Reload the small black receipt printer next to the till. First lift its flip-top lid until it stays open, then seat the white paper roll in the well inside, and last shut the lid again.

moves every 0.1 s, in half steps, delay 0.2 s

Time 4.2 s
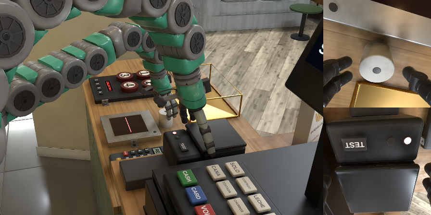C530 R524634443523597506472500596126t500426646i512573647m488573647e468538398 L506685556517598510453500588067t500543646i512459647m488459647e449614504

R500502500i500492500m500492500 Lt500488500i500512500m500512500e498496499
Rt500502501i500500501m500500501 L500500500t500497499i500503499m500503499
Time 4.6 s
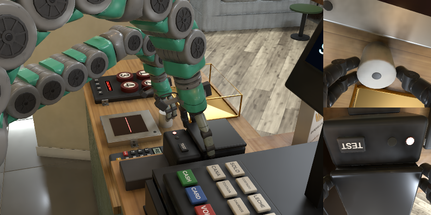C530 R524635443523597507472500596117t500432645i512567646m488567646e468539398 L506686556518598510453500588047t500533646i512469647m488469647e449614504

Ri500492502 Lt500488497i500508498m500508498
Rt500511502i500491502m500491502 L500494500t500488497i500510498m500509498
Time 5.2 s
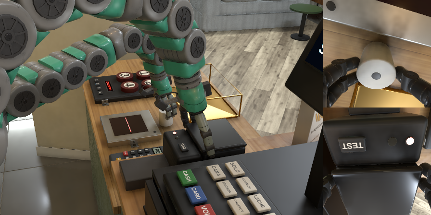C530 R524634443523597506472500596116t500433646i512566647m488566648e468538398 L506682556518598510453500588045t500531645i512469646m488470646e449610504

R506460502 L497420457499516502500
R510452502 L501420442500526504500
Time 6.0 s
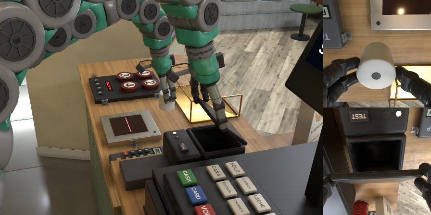C530 R532615445523597508472499596112t500434647i512567647m488559649e472533396 L507653531517598505483498599045t500531645i512469646m488470646e446578489

R554468517 L508440416498532504500
R554478517 L508440416498532504500
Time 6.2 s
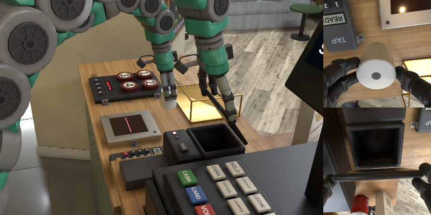C530 R537612446523597507472499596112t500434647i512566647m488559649e477534398 L508646523516599503494498600045t500531645i512469646m488470646e445572485

R552486516 L510436417497532503500
R548490514 L512438418497532503500
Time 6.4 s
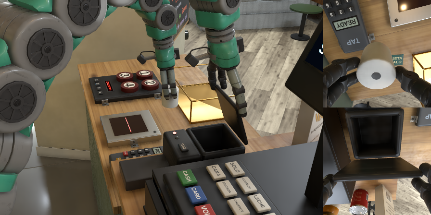C530 R543609448522597507472499596111t500434647i512567647m488558649e482536400 L509640514516599501506498600045t500531645i512469646m488470646e445567479

R545496513 L511440420498532504500
R536500512t500511501i500488502m500498500 L509444423498530504500
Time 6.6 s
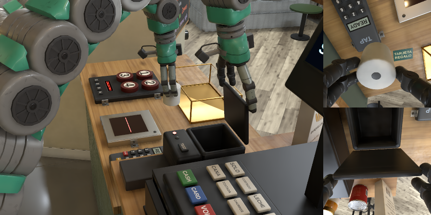C530 R548608449523597507472500596110t500435647i512567647m488558649e486538402 L510633506515599499517498599044t500531645i512469646m488470646e445563475

R525502509 L509452434497526503500
R518504504i500491501 L506462446497522503500
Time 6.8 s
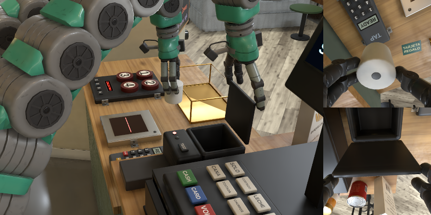C530 R552608451523597507471500596104t500440648i512565647m488557649e489541404 L511627498514599498527498596044t500531645i512469646m488470646e445560471

R511502500t500497501i500497502m500505500 L506474461497516501500
R505498498t500488500i500505501m500513499 L504484476
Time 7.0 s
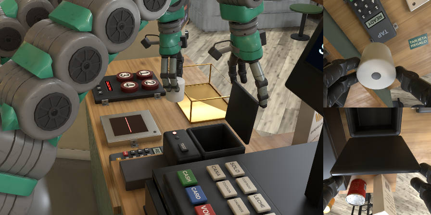C530 R554608452523597507471500596099t500444648i512564647m488556649e491542405 L512623492513599496535499594044t500531645i512469646m488470646e446559468

Rt500484499i500509500m500516498 L501494487497504501500
Rt500486497i500508498
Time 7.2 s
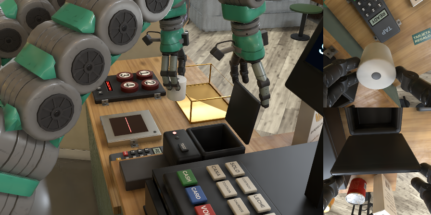C530 R554608452523597507472500596108t500439648i512567648m488562649e491542405 L512621489513599495538500593044t500531645i512469646m488470646e446559467

Rt500492497m500506498
Ri500501499 L499502502500500500500
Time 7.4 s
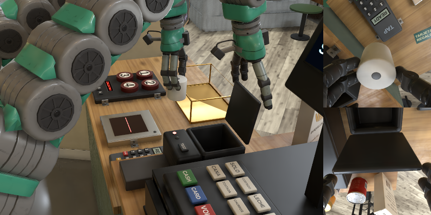C530 R554607451523597507472500596126t500429647i512573647m488571647e491542405 L512621489513599494539500592044t500531645i512469646m488470646e447559467

hold
Rt500499500m500501500 L500500500
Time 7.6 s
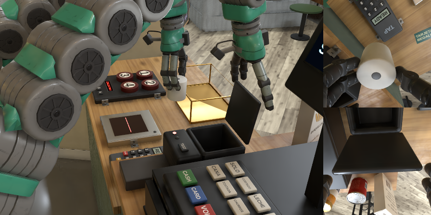C530 R554608451523597507472500596126t500426645i512574646m488573647e491542405 L512621489513599494539500592044t500531645i512469646m488470646e447559467

L500500500
hold
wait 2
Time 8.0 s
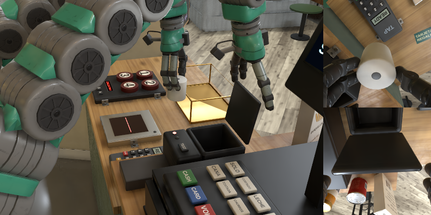C530 R554608451523597507472500596126t500425645i512574646m488574647e491542405 L512621489513599494539500592044t500531645i512469646m488470646e446559467

R486488496
R469472491
R448454484
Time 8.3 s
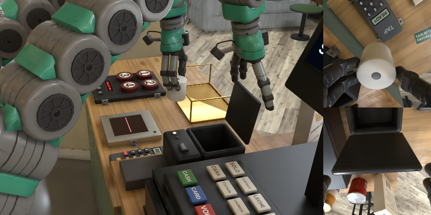C530 R554608451523597507472500596126t500425645i512574646m488574647e490541404 L512621489513599494539500592044t500531645i512469646m488470646e446559467

R433446478 L501500498501500498500
R419448465 L510496482502500494500
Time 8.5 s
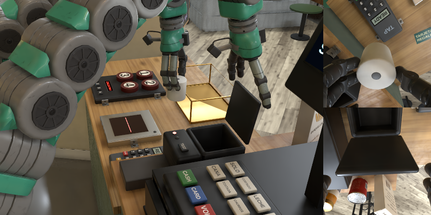C530 R550604450524597507472500596126t500425645i512574646m488574647e486537402 L512621489513599494539500592044t500531645i512469646m488470646e446559467

R414460452 L519492460504500491500
R415468439 L532486436
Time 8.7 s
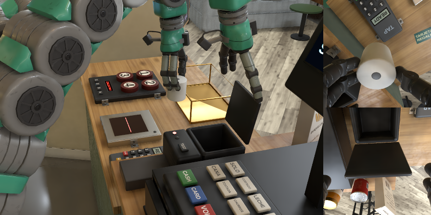C530 R543598447524597507472500596126t500425645i512574646m488574647e478531398 L513621488513599495539500592044t500531645i512469646m488470646e446558466

R419482430 L541486420502500494500
R430492415 L550490406501500492500
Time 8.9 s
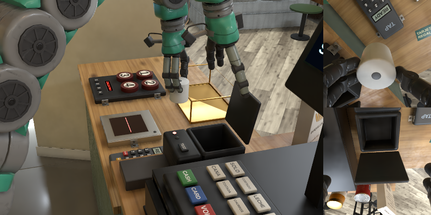C530 R534595442524597507472500596126t500425645i512574646m488574647e469526391 L515620484517599496539497592044t500531645i512469646m488470646e446556461

R443494405 L552484401501500487500
R461498398 L552484401e524500434
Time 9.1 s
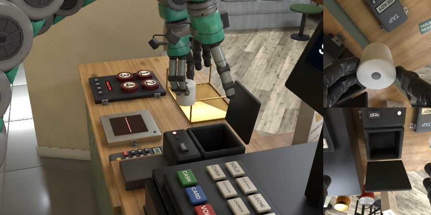C530 R526593434525597507472500596126t500425645i512574646m488574647e461522383 L520619475518598497539496592044t500531645i512470646m488470646e449556455

R473502397 L551488402
R481502404e470486433 L544500414
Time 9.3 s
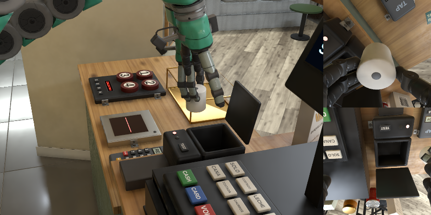C530 R521593424525597508472500596126t500425645i512574646m488574647e456519373 L526617464522598497538494592044t500531645i512470646m488470646e451556449

R487502420 L535514435498500499500
R491502441 L525532458
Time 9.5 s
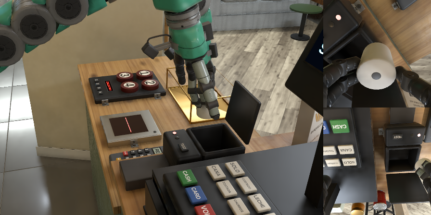C530 R518593413524597508472500596126t500425645i512574646m488574647e453517365 L531616455522597497538494592044t500531645i512470646m488470646e456559444

R494502463 L512550481
R497500481 L502556496498500504500
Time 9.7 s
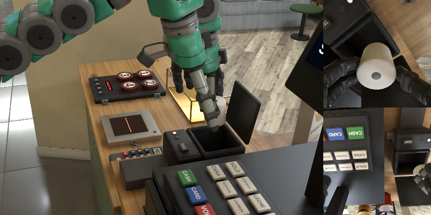C530 R517594405524597507472500596126t500425645i512574646m488574647e451517360 L535618448522597496539495592044t500531645i512470646m488470646e459562441

L498556499498500510500
L502548501498500514500
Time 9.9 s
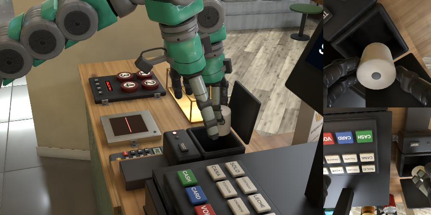C530 R517594402524597507472500596126t500425645i512574646m488574647e451517359 L536624447522597496538495592044t500531645i512470646m488470646e459563441

L502536501499500513500
L502520501499500508500
